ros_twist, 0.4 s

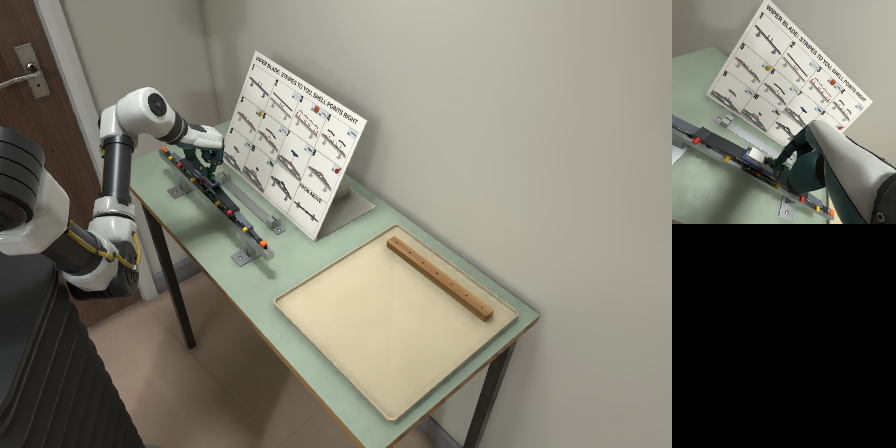R 488 -331 162, 0 -1 -100, 55 -84 1, 0, tips 15 37 124, 16 57 125, 6 45 63, -10 43 56, -21 40 52. Base. Camera -518 -532 916, 73 -6 -68, -8 -100 0

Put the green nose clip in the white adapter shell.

twist: {linear: {x: 0.000, y: -0.002, z: -0.005}, angular: {x: 0.00, y: 0.00, z: -0.02}}
gripper: {position: 0.000}
thumb: {thumb_x: 0.000, thumb_y: 0.000, thumb_z: 0.000}
index: {index_x: 0.000, index_y: 0.000, index_z: 0.000}
middle: {middle_x: 0.000, middle_y: 0.000, middle_z: 0.000}
ring: {ring_x: 0.000, ring_y: 0.000, ring_z: 0.000}
little: {little_x: 0.000, little_y: 0.000, little_z: 0.000}
cmd_vel: {linear: {x: 0.000, y: 0.000}, angular: {z: 0.000}}
